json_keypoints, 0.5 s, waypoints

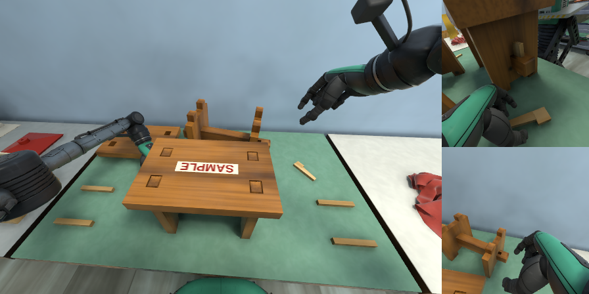R 450 -196 1131, 11 42 -90, 97 -26 0, 32, tips 15 14 125, 15 79 126, 7 43 74, -10 40 66, -21 39 60. L 458 254 836, -41 16 -90, 36 93 -1, 30, tips 15 -16 125, 15 -78 125, 6 -43 74, -10 -40 66, -21 -40 59. Base. Head 0 39. Camera 126 0 1330, 71 0 -70, 0 -100 0
{"right": {"points": [436.3, -246.9, 1239.1, 424.7, -189.7, 1131.1, 475.0, -203.1, 1131.1], "thumb": [15.5, 14.1, 124.6], "index": [14.8, 79.1, 125.9], "middle": [6.5, 43.3, 73.8], "ring": [-9.6, 40.0, 66.0], "little": [-21.4, 38.7, 59.7]}, "left": {"points": [507.8, 235.3, 943.3, 467.1, 277.2, 835.5, 449.0, 231.0, 835.8], "thumb": [15.5, -15.8, 124.6], "index": [15.0, -77.6, 125.5], "middle": [6.0, -43.1, 74.0], "ring": [-10.0, -40.1, 65.9], "little": [-21.1, -39.5, 59.2]}, "base": [0.0, 0.0, 0.000], "head": [0.000, 0.682]}

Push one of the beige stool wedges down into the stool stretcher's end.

{"right": {"points": [436.4, -247.0, 1239.1, 425.0, -189.8, 1131.0, 474.8, -203.1, 1131.1], "thumb": [15.7, 14.4, 124.1], "middle": [6.6, 43.5, 73.0], "ring": [-9.7, 40.0, 66.0], "little": [-21.2, 38.6, 59.7]}, "left": {"points": [507.7, 232.3, 917.1, 468.0, 275.7, 809.7, 449.7, 229.7, 809.2], "thumb": [15.5, -15.9, 124.6], "index": [14.9, -77.3, 125.5], "middle": [6.0, -43.3, 73.7], "ring": [-10.1, -40.0, 65.4], "little": [-20.9, -39.5, 59.2]}, "base": [-0.1, 0.0, 0.000]}
